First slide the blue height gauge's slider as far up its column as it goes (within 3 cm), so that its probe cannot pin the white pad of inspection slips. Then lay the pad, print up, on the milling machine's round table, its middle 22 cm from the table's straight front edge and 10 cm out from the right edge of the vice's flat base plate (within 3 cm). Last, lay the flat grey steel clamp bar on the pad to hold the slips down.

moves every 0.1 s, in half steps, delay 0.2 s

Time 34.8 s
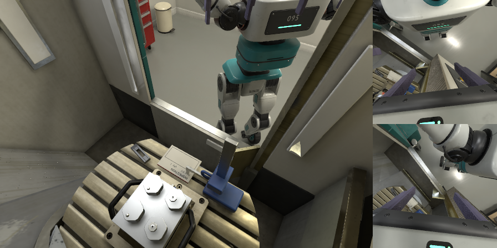C553 R532580420501600500599499517128e482546465 L601570411499600501598501518128e663538435

hold
R500504500 L500504500
R500516500e500516500 L500516500e500516500
R500530500e502532500 L500530500e498532500
R500542500e500542500 L500544500e500542500
R500552500e496546499 L500552500e505544497
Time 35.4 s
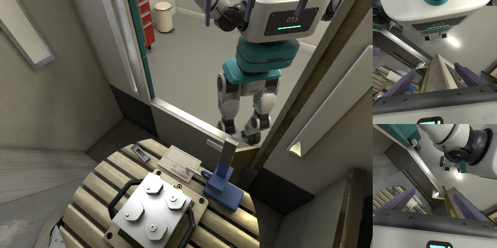C553 R532583420501600500599499517128e482547465 L601573412499600501598501518128e663539435

R500552500e496546499 L500550500e505544497
R500542500e500542500 L500542500e500542498
R500540500e500540500 L500540500e500540500
R500538500e500538500 L500538500e500538500
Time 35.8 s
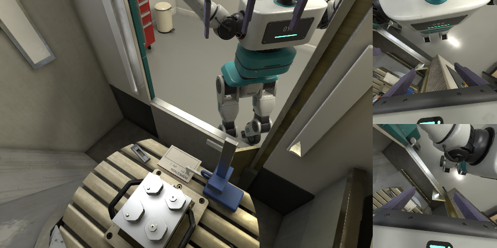C553 R532594420501600500599499517128e481557465 L601584412499600501598501518128e664549434

R500538500e500538500 L500538500e500538500
R500538500e500538500 L500538500e500540500
R500538500e500540500 L500538500e500540502
R500530500e504536501 L500530500e495538503
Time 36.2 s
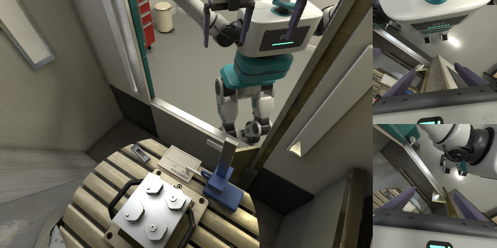C553 R532603420501600500599499517128e481566465 L601592412499600501598501518128e664558434

R500518500e506524501 L500518500e493528505
hold
R500500500
L500500500
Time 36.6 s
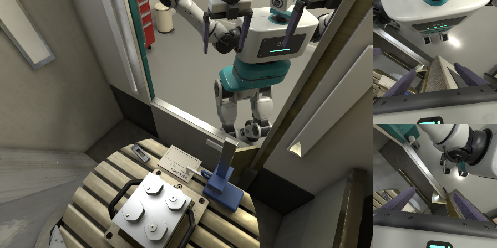C553 R532608420501600500599499517128e482573465 L601598411499600501598501518128e663566435

hold
hold
R495506485503512496460
R487514467506526491460
R476522448509540488460
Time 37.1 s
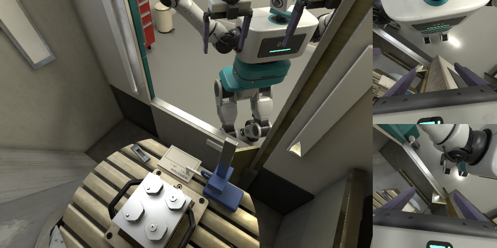C553 R532608420501600500599499517128e482573465 L601598411499600501598501518128e663566435

R471528435510550484500
R471530422512556482460
R471530416512558480460
R469532414512560480460
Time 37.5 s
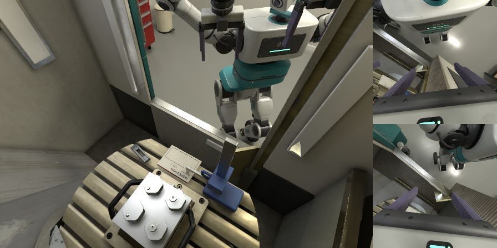C553 R528612409511599505599490488101e480576460 L601598411499600501598501518128e663566435

R465532413510562482460
R464530411510560482461e502504470
R466528409512560482500
R468526409512560482500
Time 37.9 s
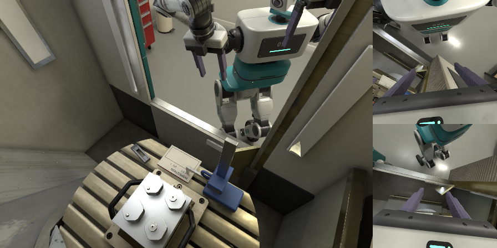C553 R521619390528596506581480445063e478579453 L601598411499600501598501518128e663566435

R468526409510560480500
R466526411510562480500
R466528409512562482500
R466526407510562482500
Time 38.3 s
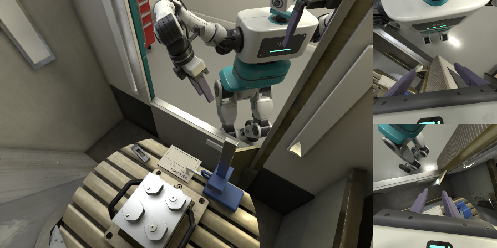C553 R514625371544590500545478413046e480580444 L601598411499600501598501518128e663566435

R466524407510562480500
R470524418510562480500
R476522428510562480500
R482520439512564480500
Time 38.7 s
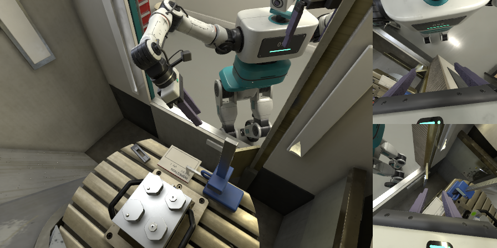C553 R506631351553583486497485401046e481583434 L601598411499600501598501518128e663566435

R485522446512560480500
R489534436507538487500
R493548427501514496500
R503560435498504500500
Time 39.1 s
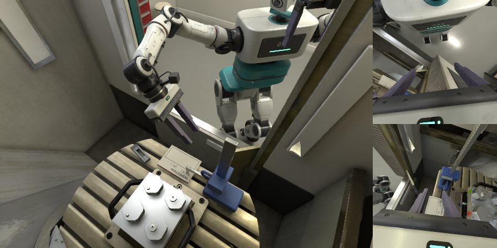C553 R502636337554578469451499413046e481586431 L601598411499600501598501518128e663566435

R514560454
R516544473
R515526487
R509512494
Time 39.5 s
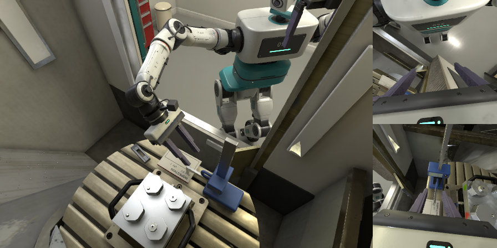C553 R502649324554577466445501416046e485593419 L601598411499600501598501518128e663566435

hold
hold
hold
R509508496
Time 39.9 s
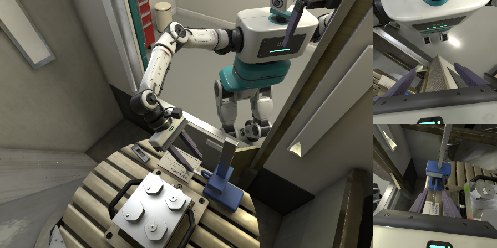C553 R504652322554577465446500416046e486594418 L601598411499600501598501518128e663566435

R517518487
R525530481
R529538478
R527534479
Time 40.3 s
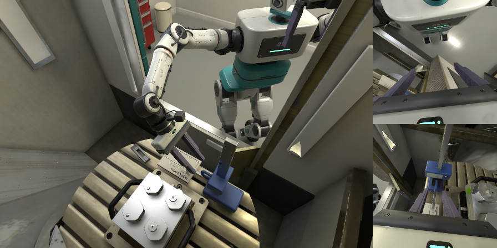C553 R506655320554577465446500416046e486594417 L601598411499600501598501518128e663566435

R520526484
R515520487
R512518490
R506510493
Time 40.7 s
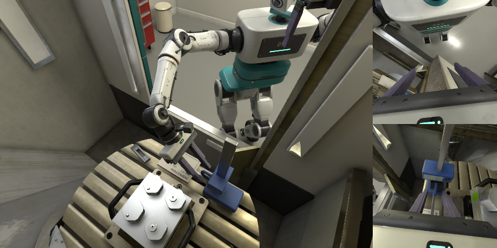C553 R512662316554577465446500416046e489597412 L601598411499600501598501518128e663566435

hold
hold
hold
R500500500500500500460
R500500500500500500460
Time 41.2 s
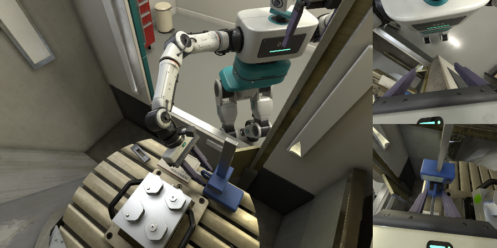C553 R513664315554577465446500416046e490598411 L601598411499600501598501518128e663566435

R500500502500500500460
hold
R500500500500500500460
hold
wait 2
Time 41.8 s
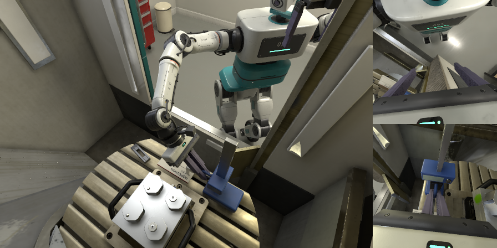C553 R513664315554577465446500416010e490598411 L601598412499600501598501518128e663566435

R500490498
R498472498
R498448498
R498426498
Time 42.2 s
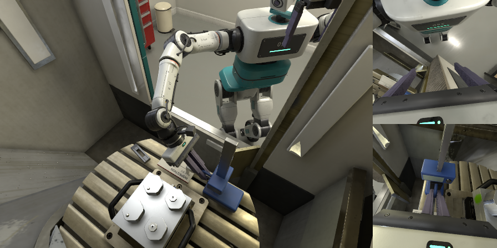C553 R513664315554577465446500416010e490598411 L601598411499600501598501518128e663566435

R496410497
R498404498
R500406500
R502406500
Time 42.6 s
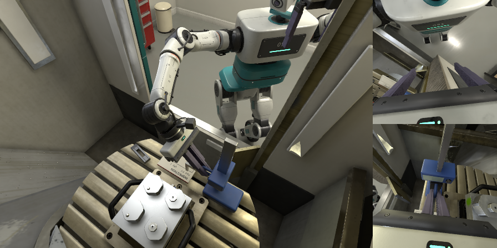C553 R512652315554577466446500416010e492594411 L601598411499600501598501518128e663566435

R502416502
R504432503
R504448503
R502462502
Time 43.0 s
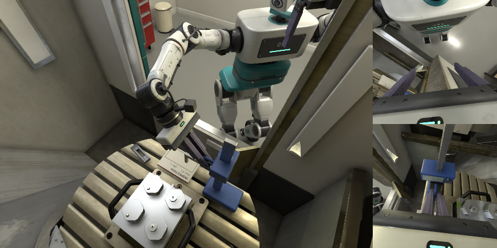C553 R512635315553578466446500416010e496590410 L601598411499600501598501518128e663566435

R502474500
hold
hold
hold
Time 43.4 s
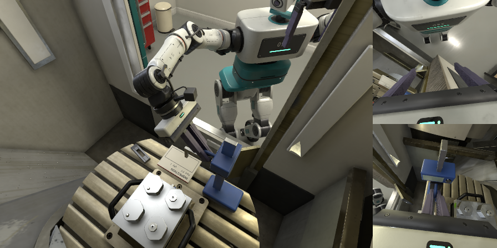C553 R512628315553577466446500416010e499589408 L601598411499600501598501518128e663566435

R500490502500500500500
hold
hold
hold
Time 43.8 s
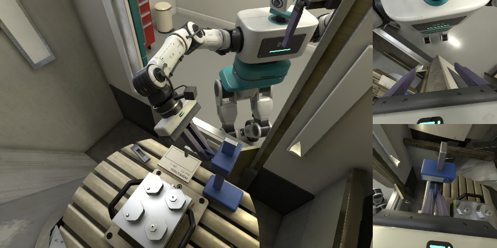C553 R512627315553577466446500416010e499589408 L601598411499600501598501518128e663566435

R502506500500500500540
R502508500500500500540
R502510500498500498540
R502510500498500498540
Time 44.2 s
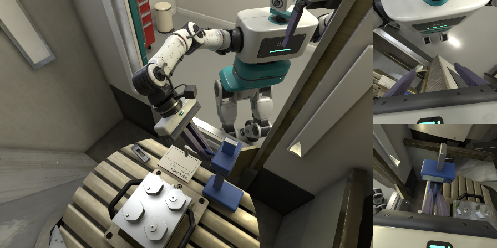C553 R513626315553577466446500416010e499589408 L601598411499600501598501518128e663566435

R502510500500500500540
R498506500500500500540
R498504500500500500540
R498502500500500500540
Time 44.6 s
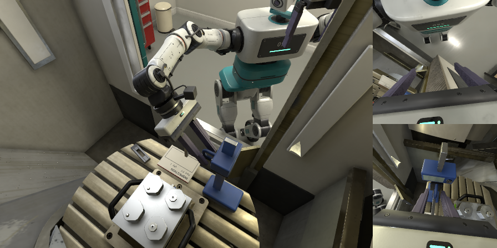C553 R513627315554577465446500416049e498589409 L601598411499600501598501518128e663566435

R500500500502500500524
hold
R500502500
hold
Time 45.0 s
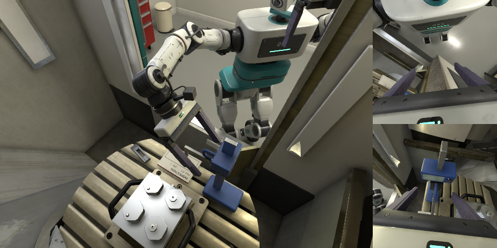C553 R513628315554577466446500416112e499590408 L601598411499600501598501518128e663566435

hold
hold
R498500502
R486500509
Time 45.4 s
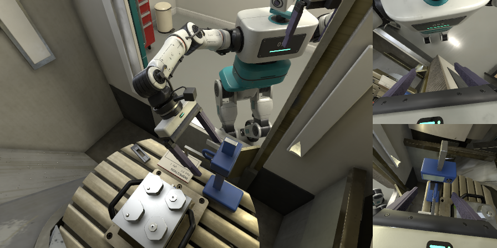C553 R513628315554577466446500416112e499590408 L601598411499600501598501518128e663566435

R469498520
R450504534
R435514548
R432534553
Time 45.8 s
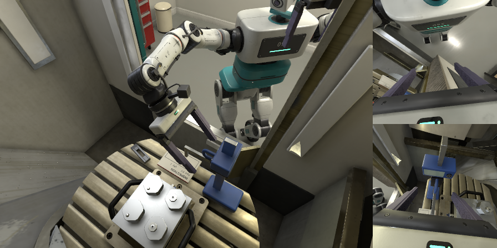C553 R508628318554577466446500416112e496589410 L601598411499600501598501518128e663566435

R440556551
R452576545
R463586541500498500500
R472592537
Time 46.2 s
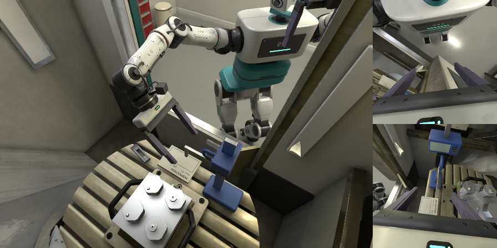C553 R494637329554577465446500416112e485591420 L601598411499600501598501518128e663566435

R475594533
R482588527
R488582520
R494562511
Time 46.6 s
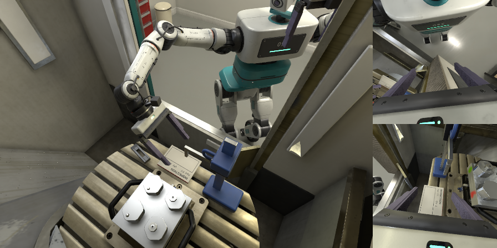C553 R488658337555576466447500415112e475598430 L601598411499600501598501518128e663566435

R499540504
R500518500
R500506500
hold
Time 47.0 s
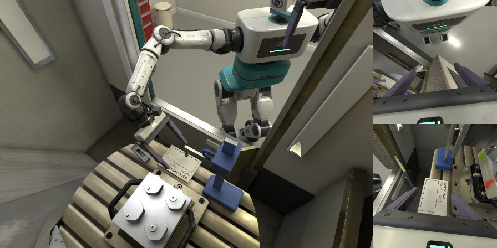C553 R487669338555577466447500415112e472603431 L601598411499600501598501518128e663566435

hold
R503514496500502502500
R503526495
R503532496
R503528496500502500500
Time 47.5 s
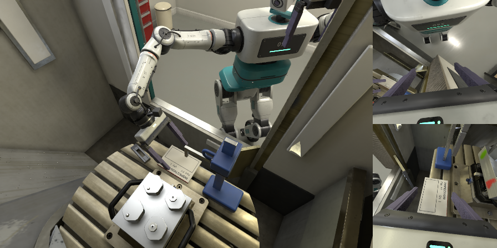C553 R487671338554577465446500416112e472604431 L601598411499600501598501518128e663566435

R500524498
R498520500
R498520500
R500520498
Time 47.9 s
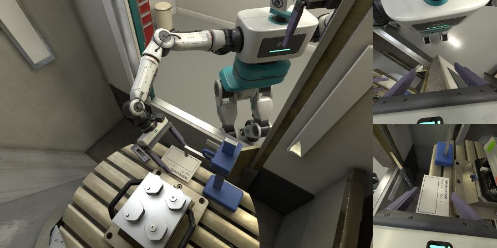C553 R488677337553577465446500416112e472606430 L601598411499600501598501518128e663566435

R500512498
hold
hold
R500500500500500500484
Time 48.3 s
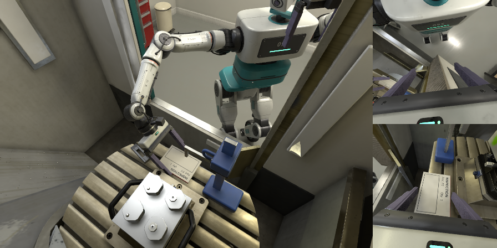C553 R487681337553577465446500416112e472607429 L601598411499600501598501518128e663566435

hold
hold
hold
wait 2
R500496500
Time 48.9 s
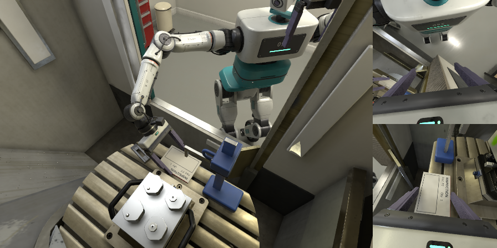C553 R487681337553577465446500416104e472607429 L601598411499600501598501518128e663566435

R500482500
R500466500500500500490
R491452502500502500500
R478448506500508500500
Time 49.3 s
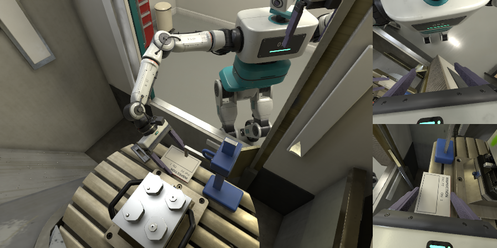C553 R487680337553577465445500416104e472607430 L601598411499600501598501518128e663566435

R468462508500520500500
R463484511500532500500e481492551
R457496509500536500500
R453500511500534500500
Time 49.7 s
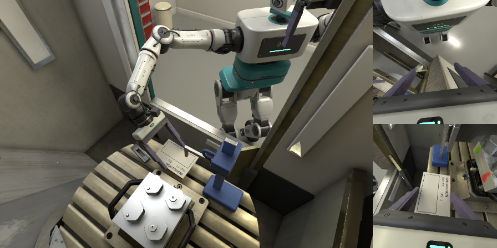C553 R483670338550577461439499421104e471604435 L601598411499600501598501518128e663566435

R450500512500534500500
R450500514500536500500
R449498512502536500500
R449498510502536500500
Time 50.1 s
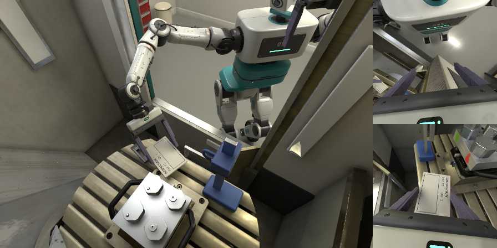C553 R472670341536577447418500443104e468600447 L601598411499600501598501518128e663566435

R450500506500536500500
R451500502500536500500
R454500496500534500500
R457502493500534500500
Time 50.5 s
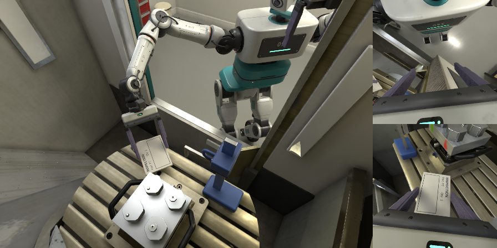C553 R462670342522577440406500465104e469595450 L601598411499600501598501518128e663566435

R453504488500536502500
R453502482500536502500
R454502474500536500500
R456502468500536500500
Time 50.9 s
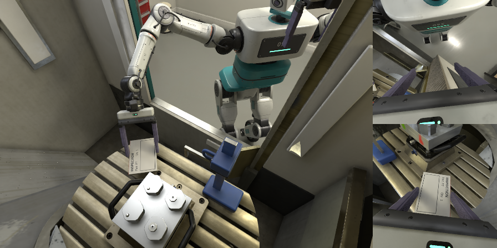C553 R451670341505577437400500491104e472590449 L601598411499600501598501518128e663566435

R461504463500536500500
R464504458500536502500
R464506458500536502500
R464508460498536502500
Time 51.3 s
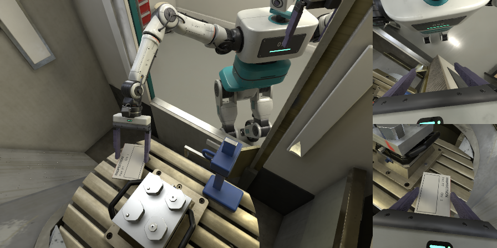C553 R442671334488578438402500519104e478586437 L601598411499600501598501518128e663566435

R468510467498534502500
R475512472500532500500
R483524476500520500500
R488536477500508502500
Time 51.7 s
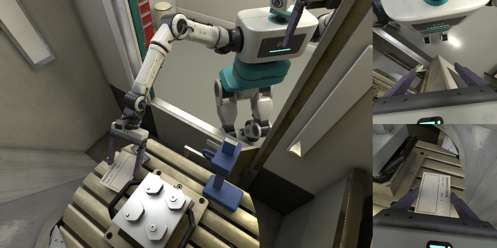C553 R434673325471577443411500545104e487587421 L601598411499600501598501518128e663566435

R491536486
R495524495
R498510500
R500504502500502500500
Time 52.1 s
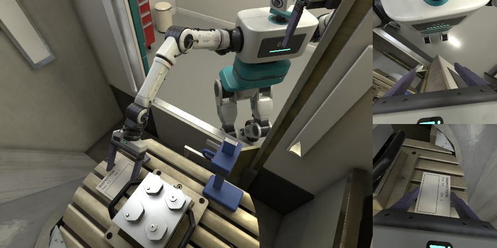C553 R431680320466577447415499553104e491593412 L601598411499600501598501518128e663566435

hold
hold
R500504502500500500520
hold
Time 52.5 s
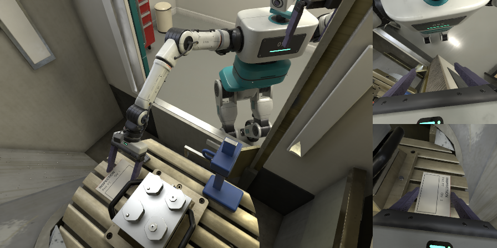C553 R431681320465577446416500554104e491594412 L601598411499600501598501518128e663566435

hold
hold
hold
R500500498
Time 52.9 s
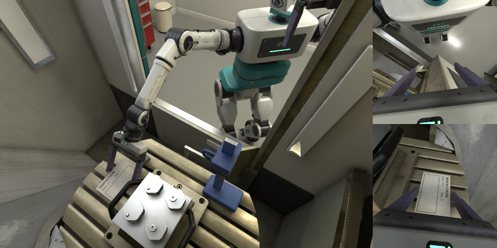C553 R431681320465577446416499554122e491594412 L601598412499600501598501518128e663566435

R500498498
R502484502
R506468509
R514452521502502498500
R521448535505506497500
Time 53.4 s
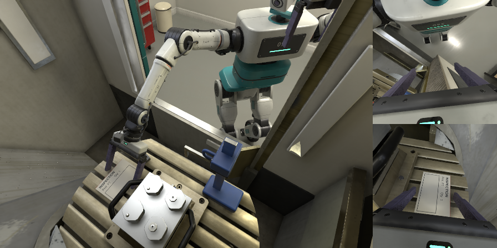C553 R431680321465577446416500554124e491593413 L601598411499600501598501518128e663566435

R525460546508514493500
R529476557513522488500
R530486561515526487500
R530490563515526489500e525464516
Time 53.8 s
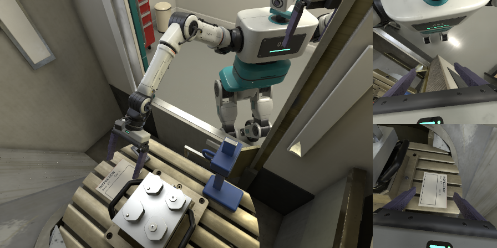C553 R435670328465579450419500558124e496581416 L601598412499600501598501518128e663566435

R530496560512518492500e503468533
R528498551507510495500e494472540
R523502537e493480531
R515506524e495488522
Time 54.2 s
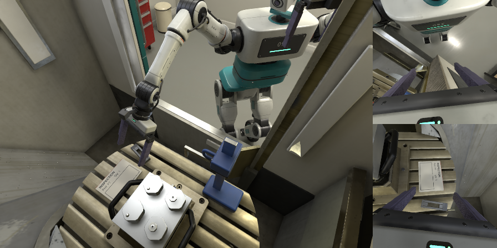C553 R441668341464586464430500571124e502573421 L601598411499600501598501518128e663566435

R506506511
R501502504
hold
hold
